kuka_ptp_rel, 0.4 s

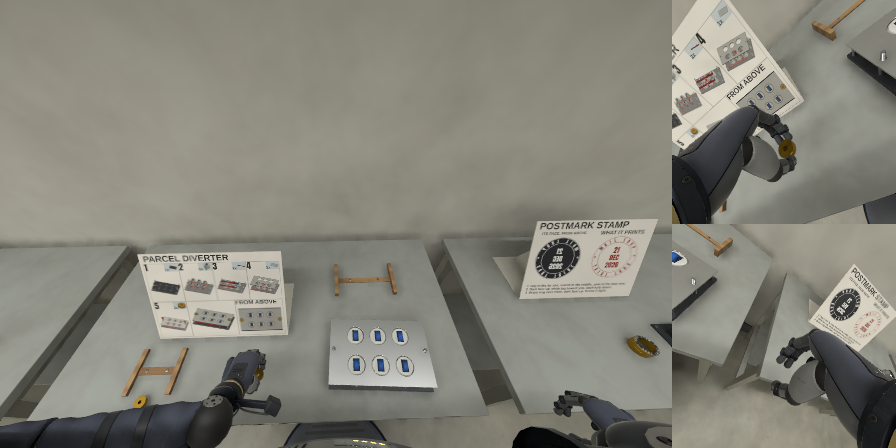R joints 36 111 -123 121 -69 -35 156, 140 -498 163, 0 0 -100, 98 -20 0, 27, tips 15 26 124, 23 67 125, 7 68 125, -10 40 66, -21 39 59. L joints 14 58 -87 127 -21 -70 97, 271 202 82, 0 0 -100, -100 -2 0, 22, tips 15 -28 124, 24 -65 125, 6 -66 125, -10 -40 58, -21 -39 53. Torso joints 935. Base. Camera 130 -3 798, 70 -3 -71, -4 -100 0

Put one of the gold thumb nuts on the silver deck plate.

R: PTP_REL {A1 0.00, A2 -0.14, A3 -0.13, A4 0.00, A5 0.09, A6 -0.20, A7 -0.12}
R: GRIP(26.3)
L: PTP_REL {A1 10.04, A2 -9.80, A3 -3.17, A4 -1.56, A5 9.69, A6 4.49, A7 -19.89}
L: GRIP(7.4)
SET_torso({t1 0.8})
